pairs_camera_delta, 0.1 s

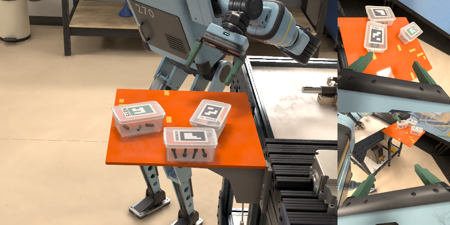R -228 -455 1852, 44 85 -29, -66 9 -75, 110. L 104 -107 1477, -49 85 -17, -84 -41 36, 110. Camera 1724, 4 -87 -49

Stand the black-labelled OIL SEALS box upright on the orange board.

R: position x=+0 y=+0 z=+0 | L: position x=+8 y=+25 z=-34 rotation rx=-2.2 ry=-3.4 rz=-6.4
